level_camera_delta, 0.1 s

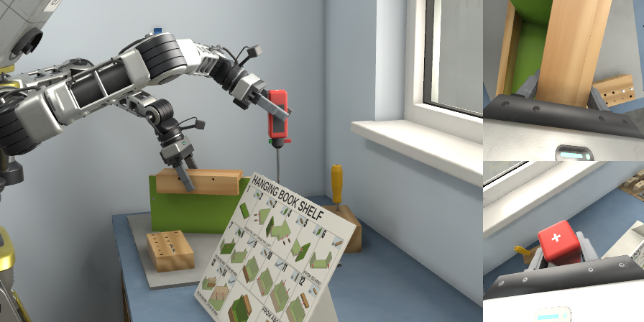R 91 239 1555, 80 57 -17, -21 0 -98, 49. L -140 454 1777, 41 91 -7, -20 1 -98, 76. Base. Camera 613, -1 22 98, 100 3 0

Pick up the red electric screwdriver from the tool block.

R497499509500498500491 L494500508500496500460 B500500497
